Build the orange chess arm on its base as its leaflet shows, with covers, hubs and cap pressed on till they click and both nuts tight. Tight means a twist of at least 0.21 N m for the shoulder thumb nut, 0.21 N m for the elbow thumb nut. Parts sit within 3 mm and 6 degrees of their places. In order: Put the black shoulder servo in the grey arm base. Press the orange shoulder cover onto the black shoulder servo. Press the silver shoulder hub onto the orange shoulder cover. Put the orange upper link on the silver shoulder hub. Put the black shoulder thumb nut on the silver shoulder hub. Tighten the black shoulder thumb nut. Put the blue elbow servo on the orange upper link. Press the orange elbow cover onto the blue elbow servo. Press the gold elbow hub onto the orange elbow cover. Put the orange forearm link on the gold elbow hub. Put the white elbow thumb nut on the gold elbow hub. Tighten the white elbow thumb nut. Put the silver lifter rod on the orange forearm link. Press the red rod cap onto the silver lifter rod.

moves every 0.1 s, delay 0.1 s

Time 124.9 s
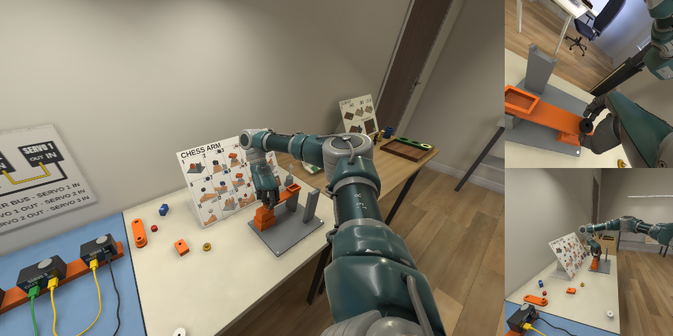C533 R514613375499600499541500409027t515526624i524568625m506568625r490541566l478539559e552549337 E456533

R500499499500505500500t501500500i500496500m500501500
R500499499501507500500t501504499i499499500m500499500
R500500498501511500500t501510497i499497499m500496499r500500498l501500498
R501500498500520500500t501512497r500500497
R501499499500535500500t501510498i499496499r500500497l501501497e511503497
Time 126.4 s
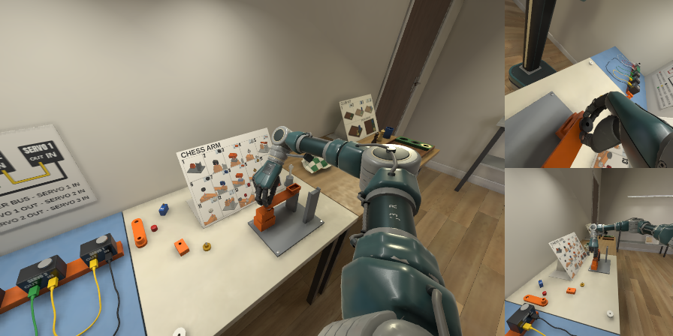C533 R514612376500600499428500431023t514528624i524566625m506566625r490541557l479541552e570552330 E456533

R501500498500548500500t502514496r500501499
R500499499500535501500r500501499
R499499499501524501500
R499499499501519500500m499493497
R500499498500518500500
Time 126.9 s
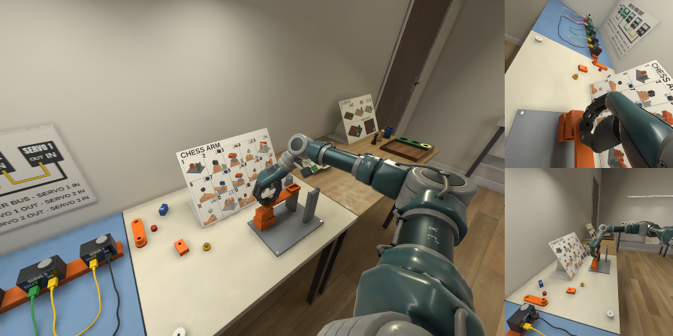C533 R514612376500600500400500495023t514528624i524566625m506566625r490543556l478542551e588559317 E456533

R500499498500517500500t502511497i499495499m500494498
R500499498500521500500
R500500499500532500500
R500500498500541500500t502512497
R500499498501544500500e511506485
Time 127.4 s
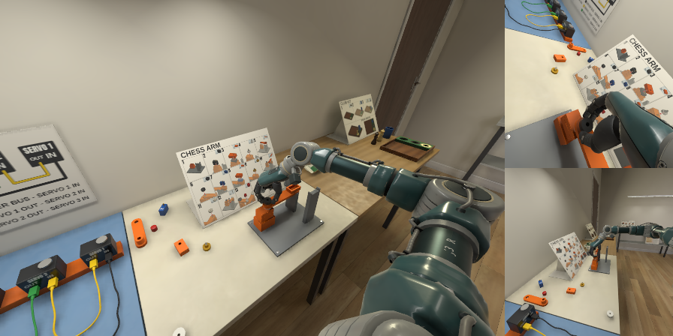C533 R514613376500600499407501536023t515528624i523566625m506566625r490543556l478542551e592561312 E456533

R500499499501544500500t502513497i500494499
R499499499500544500500t502514496i499494498m500493497
R499500499500544500500
R499499499500545500500i499494498
R500499499500549500500
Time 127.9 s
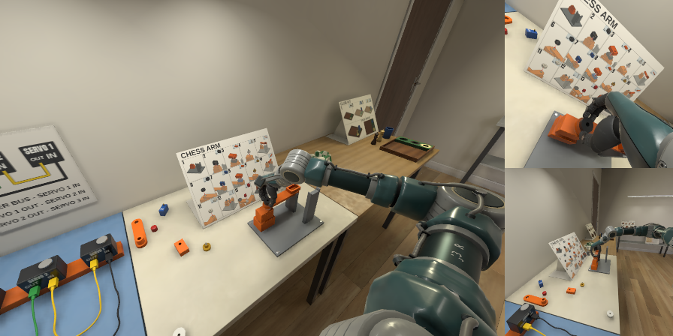C533 R514613376500600499460501592023t515528624i524566625m506566625r490543556l478542551e595562309 E456533

R500499500500553500500
R499499500500554499500
R499499500500554499500
R500499499500555499500e457486532
R501499499500555499500
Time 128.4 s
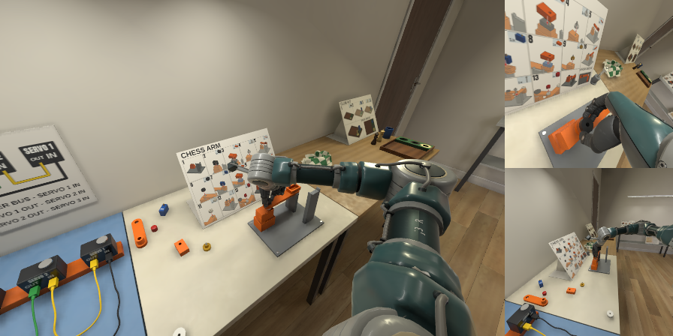C533 R514613376498600499551501586023t514528624i524566625m507566625r490543556l478542551e581557323 E456533

R501499499499555499500
R501500499499554499500e461493520
R500499499499554499500
R500498499499551499500e468495513
R500499498499533499500
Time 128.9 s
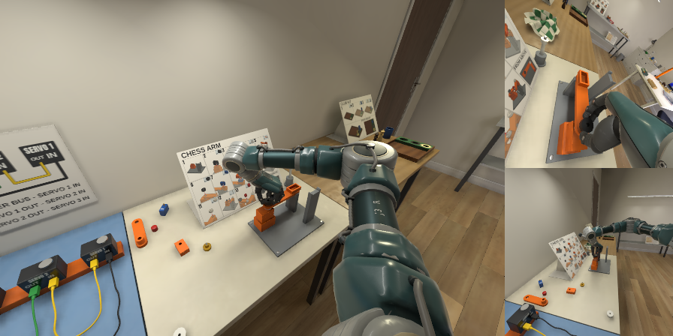C533 R515613376499600500600501506023t514528624i524565625m507566625r490543556l478542551e562552334 E456533

R501498498499513500500
R501499498
R501499498500501500500t504510498i499498500m499496499
Rt504512497i499497499m499495498
Rt504513497i499496499m499494498
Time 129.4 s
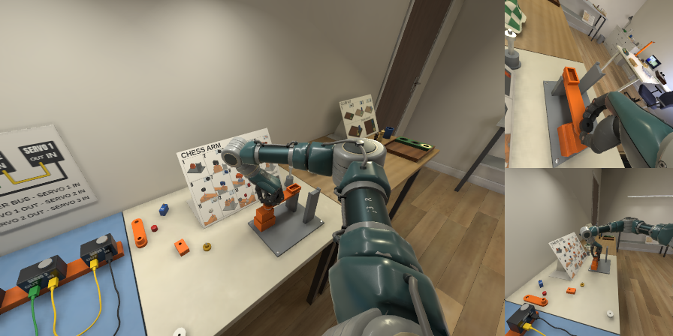C533 R515613376500600500599500486023t514528624i524566625m506566625r490543556l478542551e557551336 E456533

R500499499t502510498m500495499
R500499499500498500500t501503500i500499500m500499500
R500499499500493500500t500499500i500501500m500501500
R500499498500477500500t500499500i500502500m500502500
R500499498500460500500t500499500i500502500m500502500e522499491
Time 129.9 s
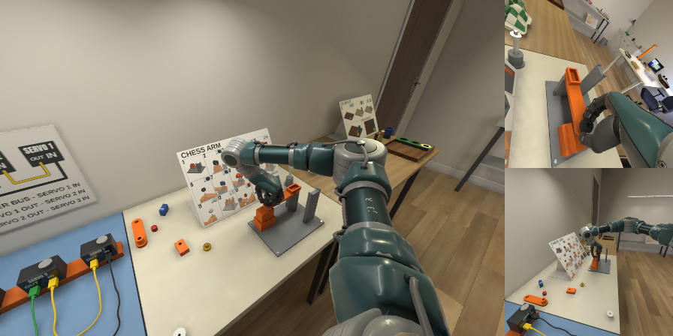C533 R515613376500600500600500494026t514526625i524567625m505567625r490543556l478542551e557551336 E456533

R501499498500451500500t500498500i500503500m500503500
R501499498500450500500i500501500m500501500
R500499498500450500500
R500499499500450500500
R500499499500449500500i500501500m501500500r500499502l500499501
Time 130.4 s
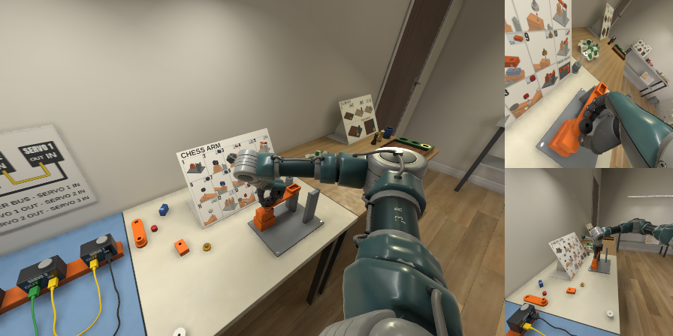C533 R515613376500600499562501579030t514524625i524569625m506569625r490543556l478542551e576555326 E456533

R500499499500449501500m501501500r500498506l501498505
R500499499500450501500
R500499499501450501500l500499503e531516467
R500500499501451501500r500500502l500500502
R500499499500453501500t501500500r500500502
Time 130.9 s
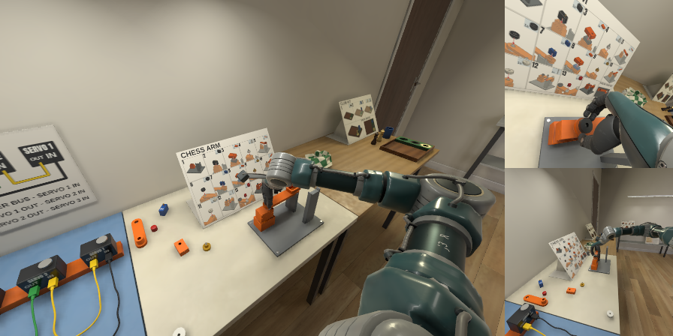C533 R515613376501600499484501599031t514524625i524570625m506570625r490541562l478540555e591560314 E456533

R501499499500456501500r500500502l500500502
R500499500500458501500r500500502e504506493
R500499500500458501500r500500502l500500502
R499499500499457501500r500500502
R500500499499460501500
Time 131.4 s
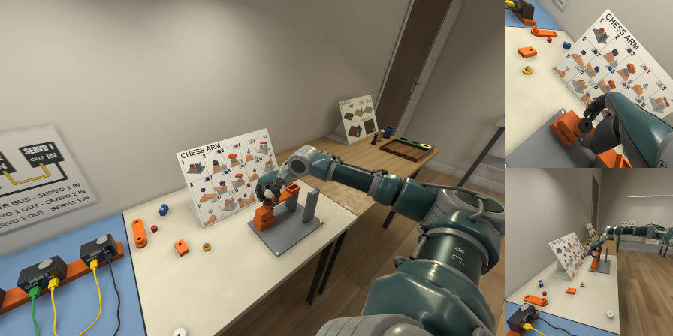C533 R514613376501600499418501557031t515524625i524570625m507570625r490541565l478540558e595564308 E456533

R499498500500475501500l501500501
hold
Rl501499501
hold
hold
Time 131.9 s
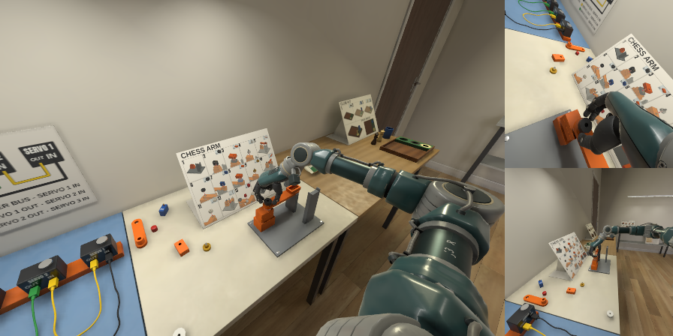C533 R514613376500600499405500530031t515524625i524570625m507570625r490541566l479539560e593562312 E456533

Rt500501500i500501500
R500500498500502500500t500506500i500496500m500495500
R501500498500503500500
R501500498501504500500t500502500m500495500
R500500498501505500500t500499500i500501500m500498500
R500500498500507500500t501516495i499493498m499494497r500500499l500500499
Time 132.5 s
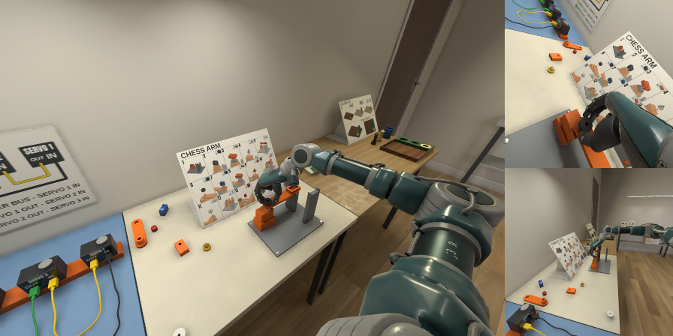C533 R514613376500600500407500536025t515526625i524568625m507566626r490541566l479539560e594562311 E456533

R500499498500510500500t503532488i498486496m499487494r500500497l500500497
R500499499500518500500t504533487i498485496m499486494l501500497
R500499499501526500500t504528489i498486496m500487495r500500497
R500499498501531500500r500500497l501501497e505504493
R500499498500532500500
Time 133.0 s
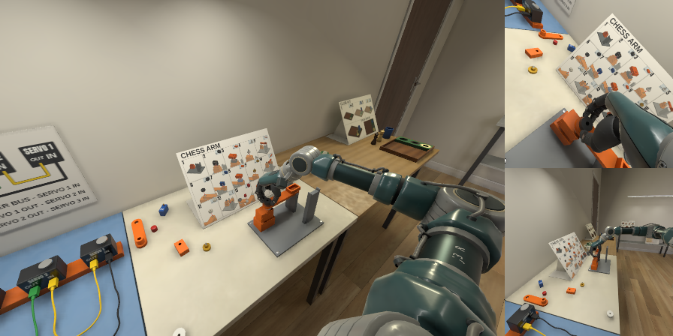C533 R515613376500600500422500563021t515530624i524567625m506565625r490541562l479539557e595563308 E456533

R500499499500532500500r500500497l500500498
R500499499500532500500r500500497l500500498
R500499499500532500500
R500499499500532500500
R500499499500532500500t504526490r500501498l500501499
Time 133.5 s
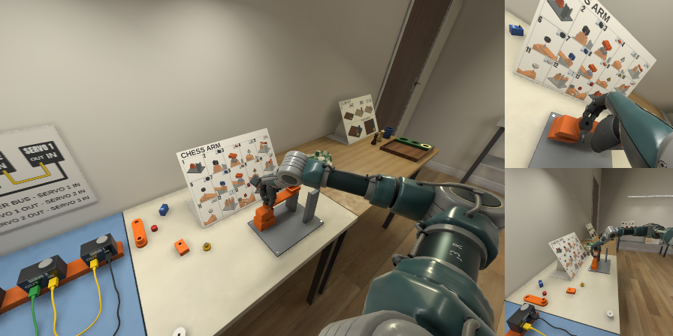C533 R515613376500600499475501597021t515530624i525567625m507565625r490540558l479540553e594561311 E456533

R500499499500532500500t504528489i497485495m499486494
R500499499500532500500t505532486i497483494m499485493l500501499
R500499499500532499500t505535484i497482493m499483492r499501499l500501499
R500499499500532499500t506536484i497481494
R501499499500531500500i497482494r500501499
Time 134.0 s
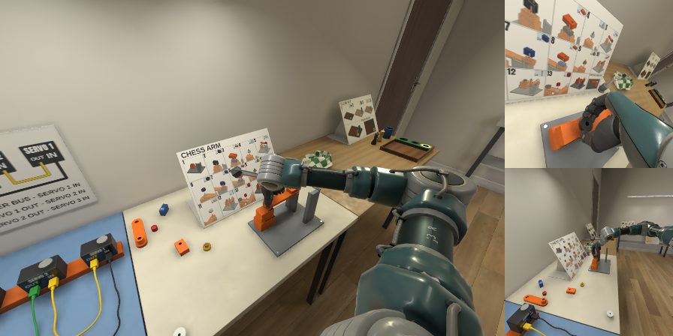C533 R515613376500600500531500595020t512530624i525566625m506565625r490542556l478541551e584557321 E456533

R501499499500524500500i496483494r500501499
R501499499500516499500t510533485i496484494m499485493e487493509
R501499499499512499500t512531487i496486495m499486494
R500499498500500500500t512530488m499487495
hold
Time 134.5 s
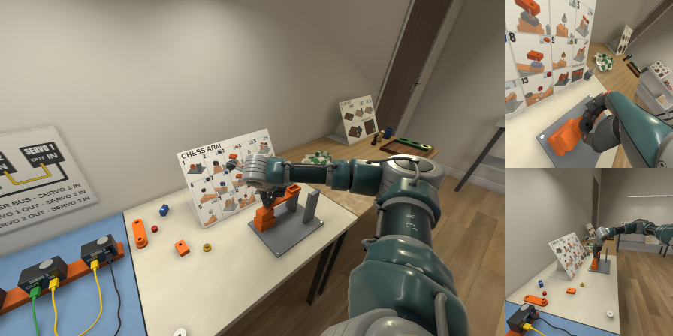C533 R515614376500600500556500583019t510530624i524565625m506564624r490543556l478541551e578556325 E456533

Rt512530487
hold
hold
R500499499500501500500
R500499499500506500500
R500499499500512500500t512530488m500488495
